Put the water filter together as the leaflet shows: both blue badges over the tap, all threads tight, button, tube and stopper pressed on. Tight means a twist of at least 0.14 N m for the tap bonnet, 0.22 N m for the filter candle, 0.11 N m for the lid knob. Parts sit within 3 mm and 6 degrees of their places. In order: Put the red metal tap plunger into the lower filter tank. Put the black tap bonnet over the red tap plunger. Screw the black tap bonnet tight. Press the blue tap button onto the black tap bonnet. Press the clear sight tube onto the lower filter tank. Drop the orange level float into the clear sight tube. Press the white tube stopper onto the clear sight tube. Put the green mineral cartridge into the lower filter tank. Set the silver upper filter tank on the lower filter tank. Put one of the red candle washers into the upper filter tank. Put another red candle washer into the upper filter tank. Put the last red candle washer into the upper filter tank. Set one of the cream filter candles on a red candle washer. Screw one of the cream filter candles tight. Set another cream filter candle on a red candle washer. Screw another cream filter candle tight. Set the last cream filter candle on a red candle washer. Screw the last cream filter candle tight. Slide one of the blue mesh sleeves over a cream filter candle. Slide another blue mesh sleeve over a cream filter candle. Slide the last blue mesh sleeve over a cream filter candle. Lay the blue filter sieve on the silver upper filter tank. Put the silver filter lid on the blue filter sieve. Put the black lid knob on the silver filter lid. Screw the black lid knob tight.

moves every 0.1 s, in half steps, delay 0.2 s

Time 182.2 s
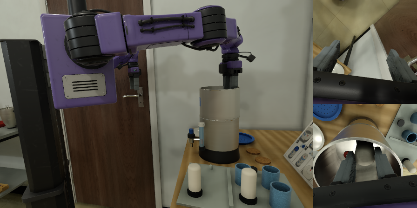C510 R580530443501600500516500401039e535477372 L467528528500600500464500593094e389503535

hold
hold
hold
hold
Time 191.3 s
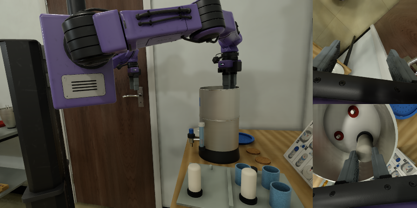C510 R580529444501600500594499535028e534473374 L466528528500600500464500593094e389504535

R503502500
hold
hold
R501498501500498500509
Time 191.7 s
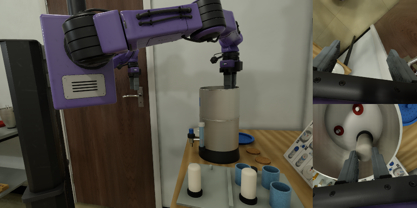C510 R580529444500600500571500571028e534472374 L467528528500600500464500593094e389503535

R501494501
R501492501
hold
hold
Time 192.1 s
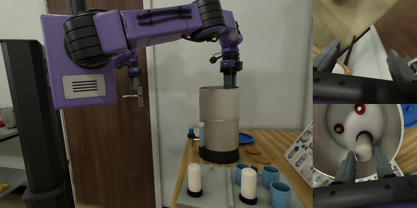C510 R580529444500600500569500572037e534472374 L467528528500600500464500593094e389503535

hold
hold
hold
R500502500499470501500
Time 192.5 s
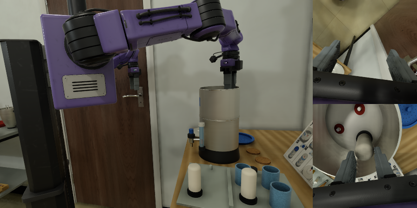C510 R580528444500600500569500572037e534471374 L467528528500600500464500593094e389503535

R497500500499436501500
R497500500499394501500
R497500500500368500492
R500500500500360500500
R500502500500372500500
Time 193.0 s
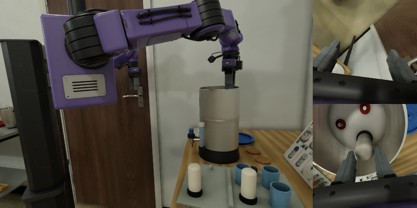C510 R580528444500600499542501591037e534471375 L467528528500600500464500593094e389503535

R500506500500408500500
R500514500
R500516500
R501516499500498500500
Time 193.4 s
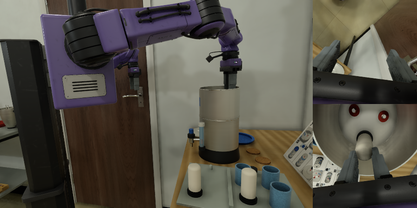C510 R580528444500600500481501598029e533470375 L467528528500600500464500593094e389503535

R501514499500532500500
R501514499501568501500
R500514500500610503500
R500514500500638503500
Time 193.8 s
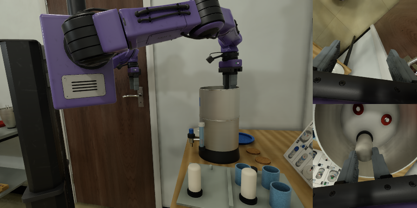C510 R580529444501600500481501598029e534470375 L466528528500600500464500593094e389503535

R500514500500654503500
R500514500501662501500
R499514501501664501500
R499514501501666501500
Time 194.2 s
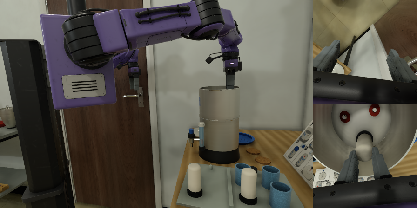C510 R580529444500600499547501588029e534471375 L466528528500600500464500593094e389504535

R499514501500666500500
R499514501500666500500
R499514501500666500500
R500514503500666500500
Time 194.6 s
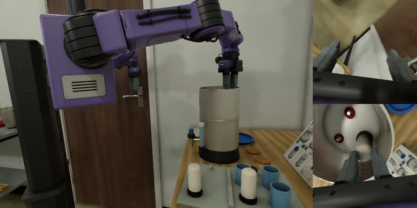C510 R580529444499600500597501523029e534472375 L466528527500600500464500593094e389504535

R500514503500666500500e504526493
R500514503500664500500e504524493
R500514503500666500500
R501514504500666500500
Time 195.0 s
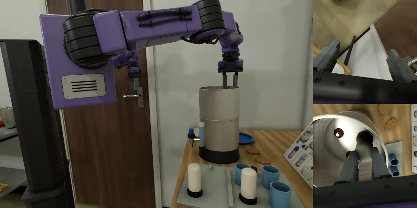C510 R580529444500600500581501442029e534475374 L466528527500600500464500593094e389503535

R501514504500666500500
R503514503500666500500
R503514503499666501500
R503514503499666501500
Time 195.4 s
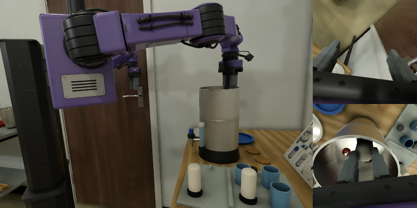C510 R580529444500600501509501400029e535476373 L466528527500600500464500593094e389503535

R504514501499666501500
R504514501499666501500
R506514500499666501500
R504514499499666501500
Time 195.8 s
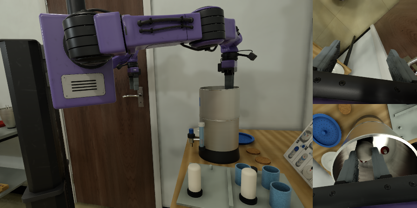C510 R580529444501600501431501427029e535478373 L466528528500600500464500593094e389503535

R503514497499666501500
R503514497499664501500
R501514496500652503500e501528501
R501514496500632503500
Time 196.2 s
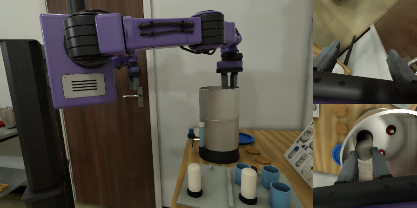C510 R580529445501600500400501504030e535480374 L466528528500600500464500593094e389503535

R500514494500592503500
R499512496500554503504
R499504496
R500490497501510501506
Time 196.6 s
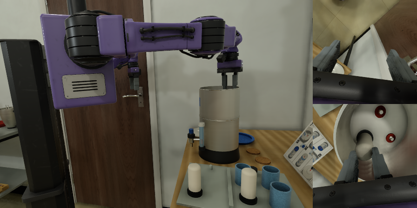C510 R580529445501600500423501563031e535483374 L467528528500600500464500593094e389503535

R500488500
R500486500500502500500
hold
hold
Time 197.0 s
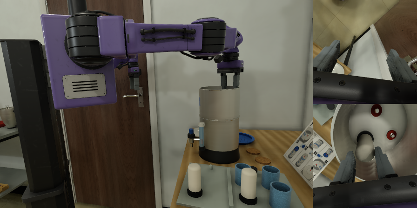C510 R580529444500600500427500568040e535483374 L467528528500600500464500593094e389503535

hold
hold
R500500500500470500497
R500498500500436500507
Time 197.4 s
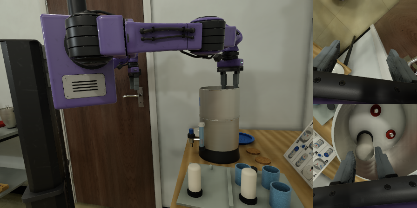C510 R580528444500600499427501568040e535482374 L467528528500600500464500593094e389503535

R500498500500396500500
R501500499500368500500
R501500499500352500500
R500500500500344500500
